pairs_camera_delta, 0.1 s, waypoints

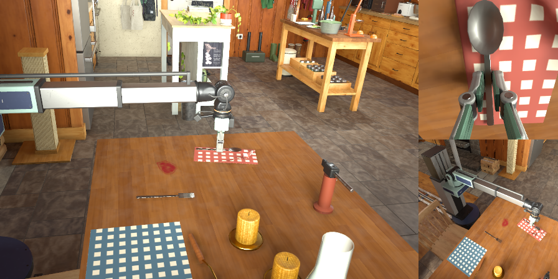R 41 30 1439, -5 90 43, 0 43 -90, 11. Base. Camera 1418, 5 -90 -43

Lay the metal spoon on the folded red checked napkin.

position x=+0 y=+0 z=+0 grip=+40 | base forward=+0 left=+0 turn_left=+0.0
